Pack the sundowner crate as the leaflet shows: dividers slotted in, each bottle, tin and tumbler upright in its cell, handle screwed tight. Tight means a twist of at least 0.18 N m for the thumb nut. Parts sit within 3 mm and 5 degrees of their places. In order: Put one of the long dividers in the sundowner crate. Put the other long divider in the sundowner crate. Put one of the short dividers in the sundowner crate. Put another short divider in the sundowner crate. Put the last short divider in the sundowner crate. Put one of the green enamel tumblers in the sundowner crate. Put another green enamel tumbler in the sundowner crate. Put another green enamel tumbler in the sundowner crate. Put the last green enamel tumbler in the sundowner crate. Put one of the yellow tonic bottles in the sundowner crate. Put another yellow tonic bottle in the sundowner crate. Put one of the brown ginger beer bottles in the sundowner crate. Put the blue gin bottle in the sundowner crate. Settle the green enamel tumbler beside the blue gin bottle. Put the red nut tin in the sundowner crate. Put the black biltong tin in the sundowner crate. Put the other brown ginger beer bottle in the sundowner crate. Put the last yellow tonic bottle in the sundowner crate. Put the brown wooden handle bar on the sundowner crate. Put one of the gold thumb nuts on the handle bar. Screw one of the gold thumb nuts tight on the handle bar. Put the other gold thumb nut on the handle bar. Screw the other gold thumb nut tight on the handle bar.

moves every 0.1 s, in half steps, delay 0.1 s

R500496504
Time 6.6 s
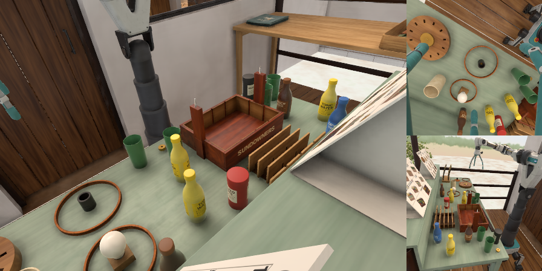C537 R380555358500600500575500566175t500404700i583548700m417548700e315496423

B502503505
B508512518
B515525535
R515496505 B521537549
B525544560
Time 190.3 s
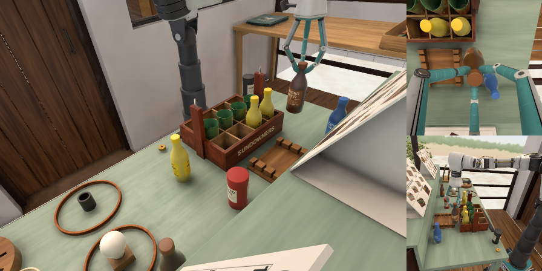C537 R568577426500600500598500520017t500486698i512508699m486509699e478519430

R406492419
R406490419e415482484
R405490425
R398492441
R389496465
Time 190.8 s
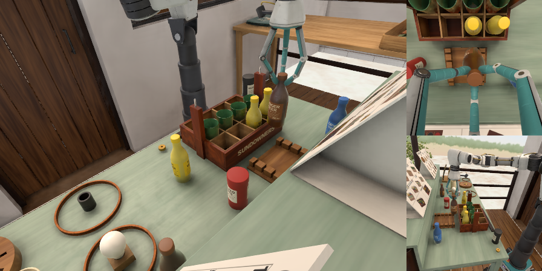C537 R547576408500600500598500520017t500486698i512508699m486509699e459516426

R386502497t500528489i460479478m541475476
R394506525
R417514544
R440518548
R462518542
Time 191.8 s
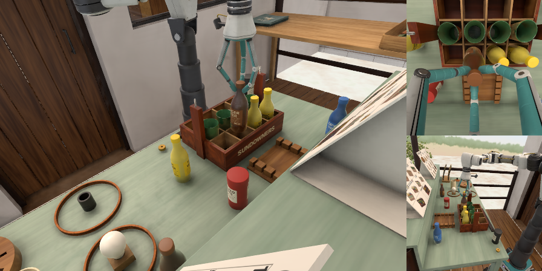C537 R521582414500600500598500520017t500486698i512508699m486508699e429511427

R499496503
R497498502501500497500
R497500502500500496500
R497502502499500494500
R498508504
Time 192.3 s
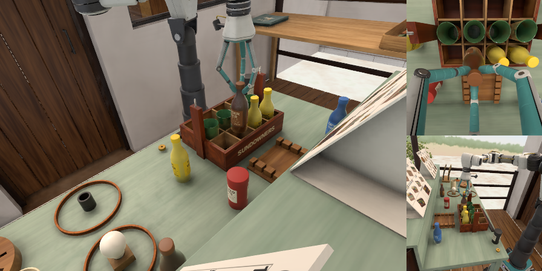C537 R520583414501600500598499520017t500486698i512508699m486508699e428511428

R500514504
R500520504
R499522503
R499528503
R500532504
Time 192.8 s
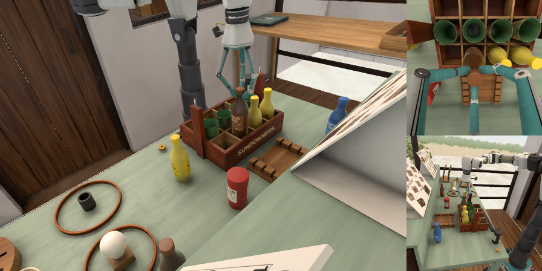C537 R521587414503600499598497520017t500486698i512508699m486508699e427511428

R500538504
R499540503t500527489i459479477
R498540501499500498500
R498540504
R498532504
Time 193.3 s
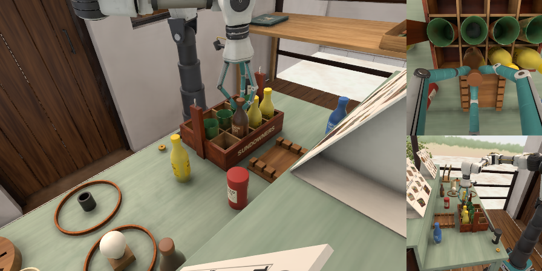C537 R521597413503600499598497520017t500486698i512508699m486508699e428513428

R499522506
R499512503
R500506504
hold
hold
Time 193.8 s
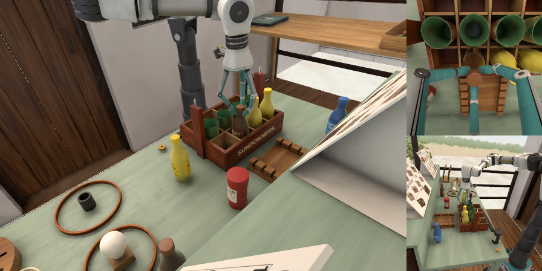C537 R521602414503600499598497520017t500486698i512508699m486508699e428515428

R499500503t500520493i469484485m532481484
Rt500507498i489494496m512493496
Rt500499500i501500500m499500500
Rt500499500i501501500m499501500
Rt500499500i501501500m499501500
Rt500499500i501501500m499501500
Rt500495500i505503500m495503500
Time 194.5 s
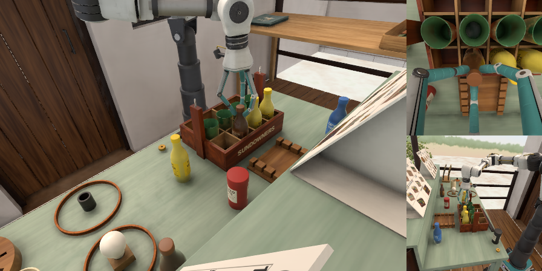C537 R521602414503600499598497520022t500483698i514509699m484509700e428515428

Rt500486500i511506500m491506500
Rt500486501i511506500m491506500
Rt500492501
Rm497501500
hold
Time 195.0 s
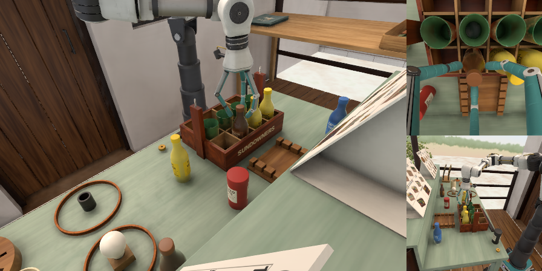C537 R521602414503600499598497520049t500469699i526515699m474516700e428515428

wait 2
R499480503
R500460504
R502432503e496478498
R508418502500502500500
R523422500501512502500
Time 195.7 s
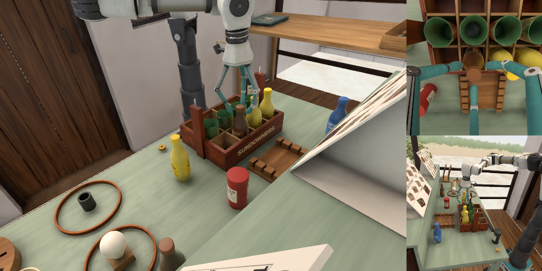C537 R521599414503600499598497520050t500469699i527516699m473516700e428513428

R545440501501524502500
R566464504501534502500
R581480506501540502500
R587490508501544502500
R590492506501546502500
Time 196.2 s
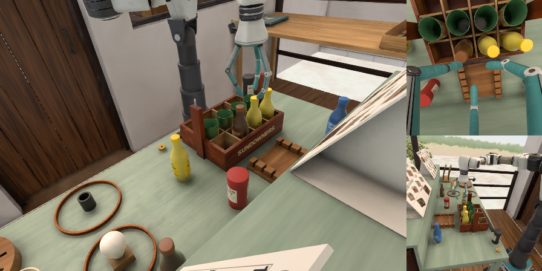C537 R531586413502600500600498502050t500469699i527516699m473516700e438515426

R592492505501546502500
R591490503498546501500
R593492502498546501500
R591494503498546501500e596508514
R592494505500546500500
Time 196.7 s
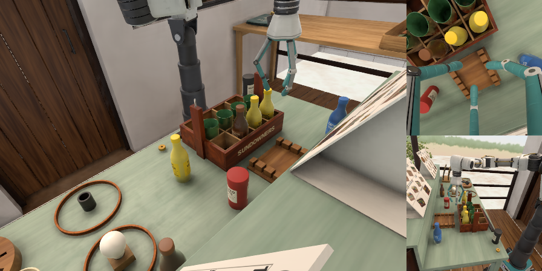C537 R551584414501600500594499467050t500469699i527516699m473516700e460520427

R594494503500546500500
R600498506500542500500
R607500509500536500500
R612506514497528499500
R616510518497524499500
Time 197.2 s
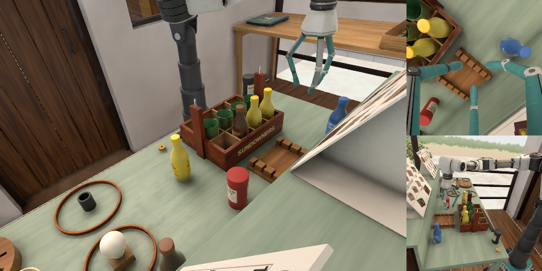C537 R573584414500600501578501438050t500469699i527516699m473516700e483521433

R619518518497522499500
R615526516499520498500
R588542514497514499500
R554554511
R524564509
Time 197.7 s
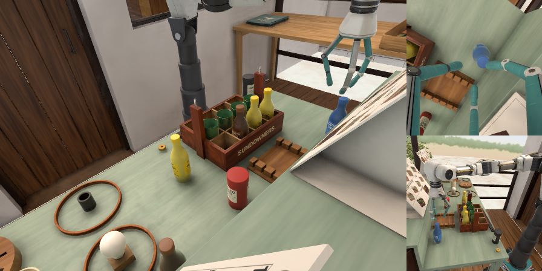C537 R598590417499600501567502426050t500469699i527516699m473516700e511520448

R508564505
R500556504e507522512
R498542504499500498500
R496524505
hold
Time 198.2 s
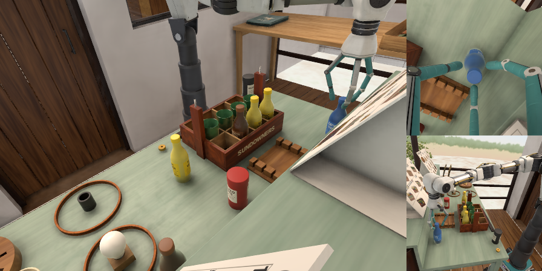C537 R601603418499600500566501425050t500469699i527516699m473516700e516524454

hold
hold
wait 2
R496496505
hold
hold
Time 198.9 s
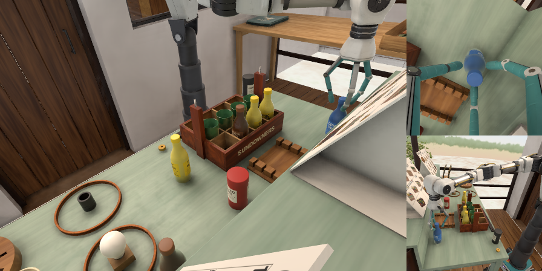C537 R601604418500600500566500425050t500469699i527516699m473516700e516525454

R496496505
hold
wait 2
R498496501t500502500i498498500m503498499
Rt500508498i491494498m510494497
R498496501t500505500i497498500m505498500
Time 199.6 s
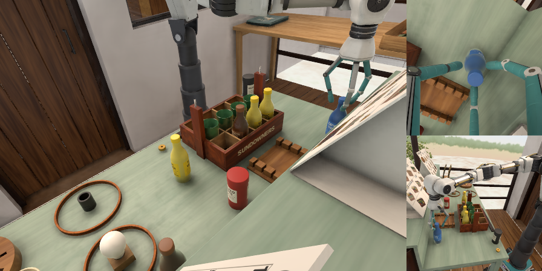C537 R601604418500600500566500425049t500469699i526515699m473515700e516525453

Rt500504501i497498501m503499501
Rt500502501i498499501m502499501
Rt500505500m504498500
Rt500506500i496498500m504497500
Rt500505500i496498500m504498500
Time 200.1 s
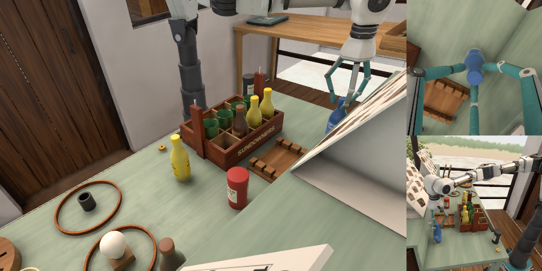C537 R601604417500600500566500425032t500477700i520511699m481511699e516525454

Rt500505500i496498500m504498500
Rt500505500i496498500m504498500
Rt500505500i496498500m504497500
Rt500502499i497499499m503498499
Rt500514495i483490493m518489493
Rt500526489i468481484m532481484
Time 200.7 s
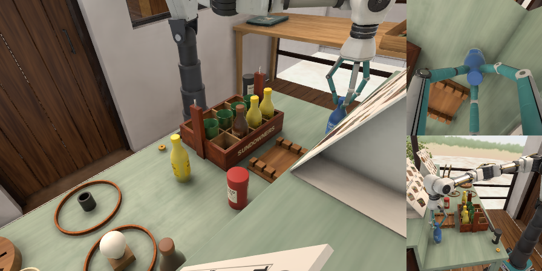C537 R601604417500600500566500425020t500485699i515508699m486509700e516525454

Rt500532485i461477478m540477477
hold
R498496504t500530487
Ri461478479m539476478
hold
R498494504
R497484507
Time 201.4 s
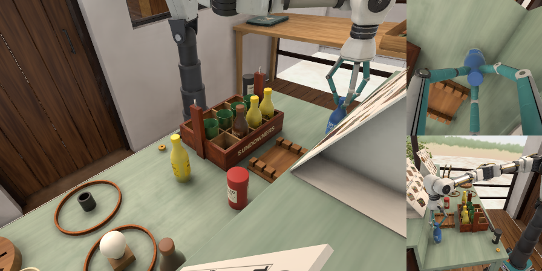C537 R601604417500600500566500425017t500487698i514508699m487509699e516525454

R494470509
R489452509
R484438508
R467430504
R450430503
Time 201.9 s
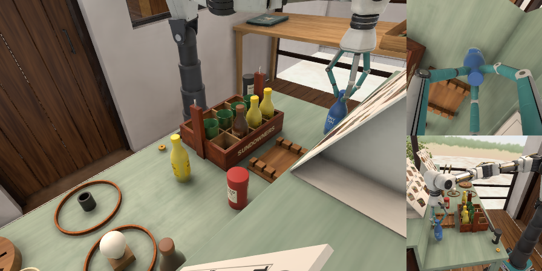C537 R600597418500600500566500425017t500487698i514508699m487509699e513523450

R428436497
R413442492e412490441
R407444489
R408446488
R407450487
